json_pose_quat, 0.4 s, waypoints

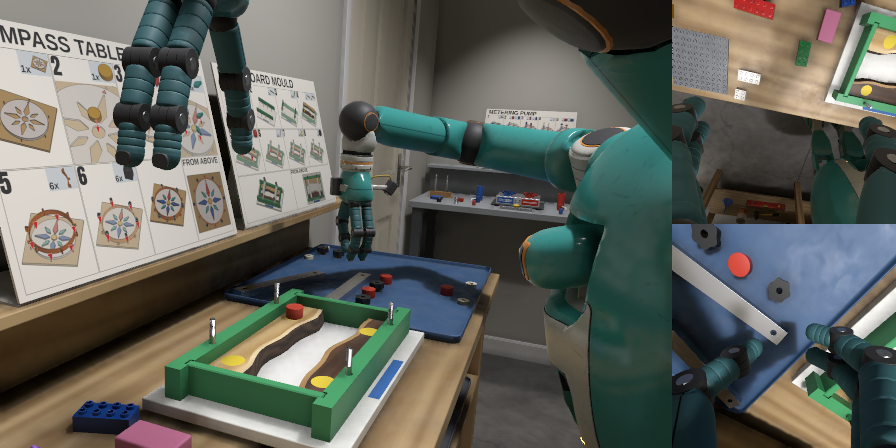R 463 -278 981, 0 0 -100, -54 84 -1, 37, tips 0 -27 145, 12 26 146, -12 27 147. L 470 337 1199, 0 0 -100, 0 -100 0, 126, tips 0 75 145, 12 -74 147, -12 -74 147. Base. Camera 298 702 1218, 19 -96 -19, -98 -20 5
{"right": {"position": [0.463, -0.278, 0.981], "rotation": [0.002, -0.280, 0.960, -0.002], "gripper": 0.037, "thumb": [0.000, -0.027, 0.145], "index": [0.012, 0.026, 0.146], "middle": [-0.012, 0.027, 0.147]}, "left": {"position": [0.470, 0.337, 1.199], "rotation": [0.001, 1.000, 0.001, 0.001], "gripper": 0.126, "thumb": [0.000, 0.075, 0.145], "index": [0.012, -0.074, 0.147], "middle": [-0.012, -0.074, 0.147]}, "base": [0.000, 0.000, 0.000]}

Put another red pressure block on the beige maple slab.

{"right": {"position": [0.440, -0.349, 0.962], "rotation": [-0.001, -0.373, 0.928, -0.005], "gripper": 0.038, "index": [0.012, 0.027, 0.146]}}
